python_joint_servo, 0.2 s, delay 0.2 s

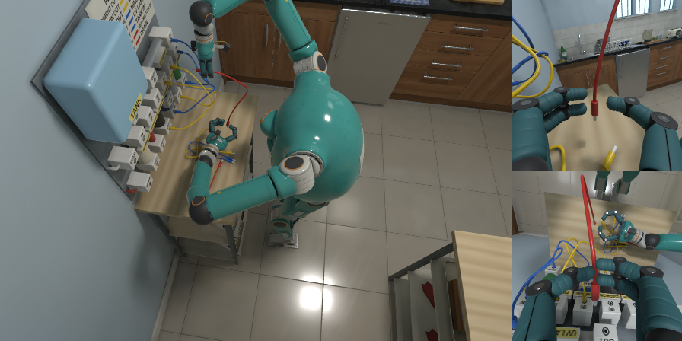R joints 150 57 -104 91 137 -92 -42, 398 -97 1250, 3 1 -100, -18 98 1, 0, tips 0 -11 131, 12 6 132, -12 6 131. L joints 83 49 -98 106 28 33 117, 348 -87 971, -21 -97 -7, -95 22 -22, 24, tips 0 21 130, 12 -20 130, -12 -20 130. Torso joints 473. Base. Camera 94 749 2109, 7 -48 -88, -99 -15 0
right.servo_j([2.625, 0.994, -1.811, 1.597, 2.389, -1.608, -0.732])
right.gripper.move(0.000)
right.move_thumb(0.000, -0.011, 0.131)
right.move_index(0.012, 0.006, 0.132)
right.move_middle(-0.012, 0.006, 0.131)
left.servo_j([1.457, 0.861, -1.707, 1.851, 0.487, 0.576, 2.040])
left.gripper.move(0.024)
left.move_thumb(0.000, 0.021, 0.130)
left.move_index(0.012, -0.020, 0.130)
left.move_middle(-0.012, -0.020, 0.130)
torso.move(0.473)
base.move(0.000, 0.000, 0.000)

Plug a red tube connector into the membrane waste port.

right.servo_j([2.624, 0.994, -1.811, 1.596, 2.389, -1.608, -0.732])
right.move_thumb(0.000, -0.005, 0.127)
right.move_index(0.012, 0.002, 0.129)
right.move_middle(-0.012, 0.003, 0.130)
left.servo_j([1.446, 0.780, -1.680, 1.826, 0.508, 0.521, 2.033])
left.move_thumb(0.000, 0.021, 0.129)
